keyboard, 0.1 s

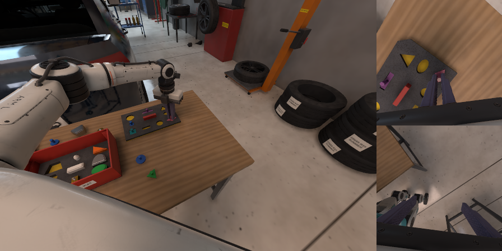R 442 188 65, 0 100 0, 96 0 -29, 128. L -91 490 486, 0 100 0, 94 0 -33, 11. Base. Head 17 49. Camera 521, 0 76 65, 100 0 0

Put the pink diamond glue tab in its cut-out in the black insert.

L> x11
